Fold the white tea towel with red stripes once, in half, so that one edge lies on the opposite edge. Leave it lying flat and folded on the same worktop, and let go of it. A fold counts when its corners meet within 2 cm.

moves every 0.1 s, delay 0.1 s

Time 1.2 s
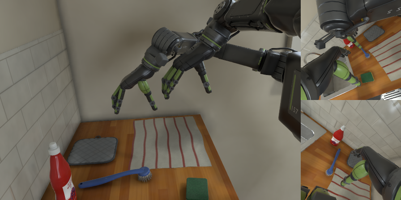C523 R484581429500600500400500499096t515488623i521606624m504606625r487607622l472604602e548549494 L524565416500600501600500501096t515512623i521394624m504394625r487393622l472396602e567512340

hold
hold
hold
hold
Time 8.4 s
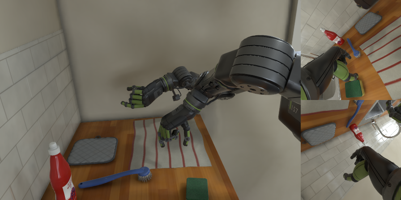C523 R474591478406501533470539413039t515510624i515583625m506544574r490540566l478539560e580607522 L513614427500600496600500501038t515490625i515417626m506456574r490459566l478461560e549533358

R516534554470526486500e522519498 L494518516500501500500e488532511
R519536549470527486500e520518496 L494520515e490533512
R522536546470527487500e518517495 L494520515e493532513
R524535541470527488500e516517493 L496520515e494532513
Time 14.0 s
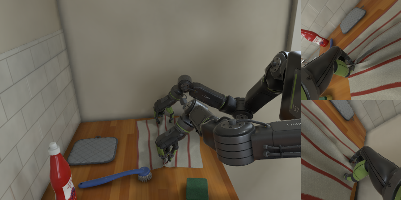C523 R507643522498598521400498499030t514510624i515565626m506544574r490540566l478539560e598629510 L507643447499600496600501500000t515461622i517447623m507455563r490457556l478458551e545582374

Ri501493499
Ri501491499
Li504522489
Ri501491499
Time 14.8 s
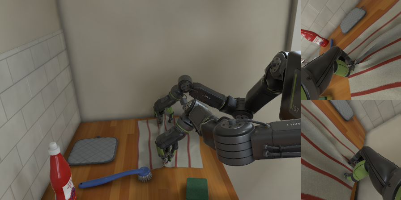C523 R507643522498598521400498499022t514512624i516554626m506544574r490540566l478539560e599629510 L507643447499600496600501500000t515461622i517447623m507455563r490457556l478458551e545582374

Rt502517498i503484494m500500498r500500499l501501498 L501505497499500500500t503476489i504523488
Rt503528495i505477489m500500497r500500497l501500497
Rt503533492i504476486m500500497l501500497 Li504523488
Rt504528492i504483488m500500497r500500497l501500497 L500505498
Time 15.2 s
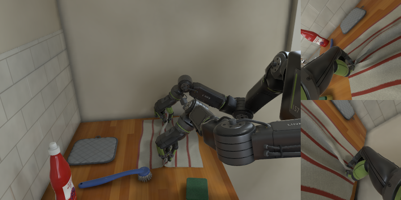C523 R507643523499598521400499499002t514524623i519537620m506544572r490540564l479539558e598629510 L508643447499600495600501500000t516461623i518447624m507455563r490457556l478458551e545582374

Rm500500497r500500497
Rm500500497l500500498
Rt505527492i503484490m500500497r500501497l500500498
Rt505529491m500500497l500501498
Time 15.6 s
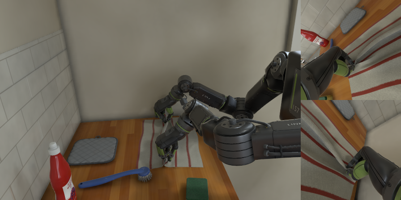C523 R507643522499598521400499499000t512526623i519536620m506544568r490540560l479539555e598629510 L507643447499600495600501500000t516461623i517447624m507455563r490457556l478458551e545582374

Rm500500497r500501497l501501498
Ri504484489m500500497l500501498
Rr500501498l500501498
Rm500501498
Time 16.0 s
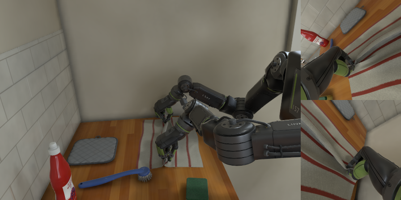C523 R507643522499598521400499499000t511527623i519536620m506544564r490541557l478541552e598629510 L507643447499600495600501500000t516461623i517447624m507455563r490457556l478458551e545582374

Rr500501499l500501499
R500502500r500502499 L501504497
R500498500 L501500498
R501492500 L501494498e500503499
R501482500t507528491 L501483498e500504496
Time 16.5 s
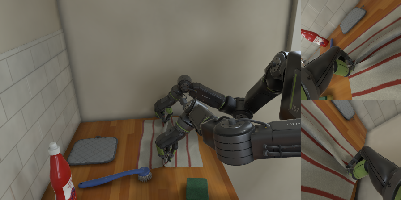C523 R507643522500598521400500499000t511528623i519537620m506545563r490543556l478542551e598629510 L507643447499600495600501500000t516461623i517447624m507455563r490457556l478458551e545582374

R502472499t506523493i503486492 L502474498
R502466498t505515496i501494496 L502468498
R501467498t506511497i501496498 L502467499
R501473499 L501473500
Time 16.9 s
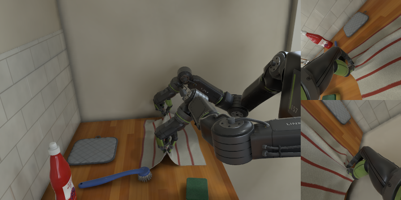C523 R507632522499598521400499499000t511529623i519538621m506545563r490543556l478542551e595626513 L507632446499600495600501500000t516461623i517447624m507455563r490457556l478458551e544580372

R501481499t505511498 L500481500i504523488e499485502
R501490499i501496498 L501491499t503475489
L501496499
hold
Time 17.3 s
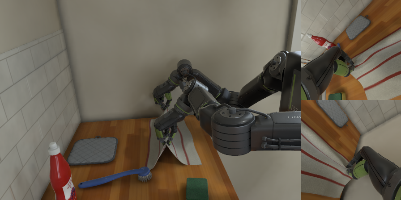C523 R507625522499598521400499499000t511528624i519538621m506545563r490543556l478542551e591623514 L507625447499600495600501500000t515461623i517447624m507455563r490457556l478458551e543574372

hold
Li505524488
hold
R501498498e497502497
Re497502496 Lt503474488i505524487
R502498498
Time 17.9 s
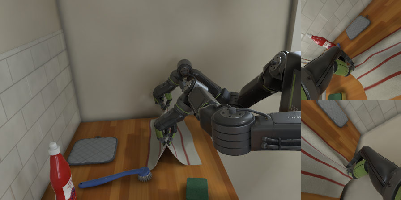C523 R507625522499598521400499499000t511528624i519538621m506545563r490543556l478542551e591624514 L507626447499600495600501500000t515461623i517448624m507455563r490457556l478458551e543574372

hold
hold
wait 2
L504504499
L508509499500500499500
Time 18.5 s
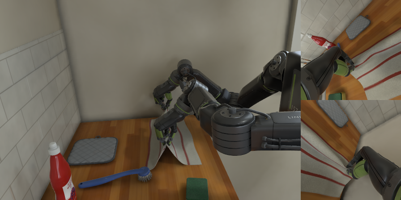C523 R507625522499598521400499499000t510528624i519538621m506545563r490543556l478542551e591624513 L507625447499600495600501500000t515461623i517448624m507455563r490457556l478458551e543574372

L511513500500500497500
R501498499 L513516500500500496500
L512518501500500495500
L512519502500500494500
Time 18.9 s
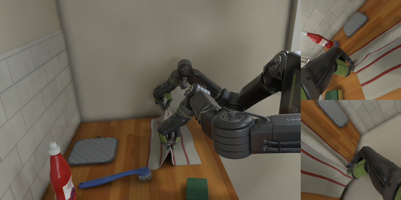C523 R507625522499598521400499499000t511528624i519538621m506545563r490543556l478542551e591624513 L511631447503600494600497500000t515461623i517448624m507455563r490457556l478458551e544577373

L509517502500500495500
L507513501500500497500
L500509500500501498500
L493505500501502500500
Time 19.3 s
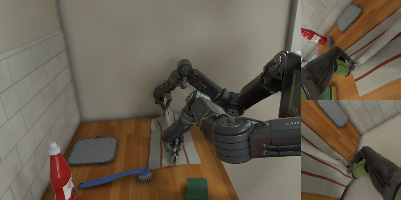C523 R507625522499598521400499499000t510528624i519538621m506545563r490543556l478542551e591624513 L515639448510599494600490500000t515461623i517448624m507455563r490457556l478458551e545581374

L486503500501503502500
L480502499500503504500
L478501500500503505500
L479501501501504505500
